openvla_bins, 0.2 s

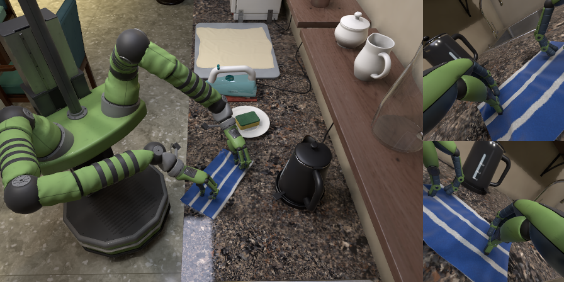R -21 193 1115, 28 70 65, 90 4 -44, 21, tips 15 24 147, 23 60 144, 6 59 144. L 107 89 1205, 17 81 56, -55 -39 74, 22, tips 15 -22 147, 23 -59 143, 6 -60 143. Camera 991, 1 -65 -76

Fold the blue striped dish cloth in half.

128 127 128 128 130 130 52 128 128 128 128 128 128 128 128 128 129 128 128 128 129 129 50 128 128 128 128 128 128 128 128 128
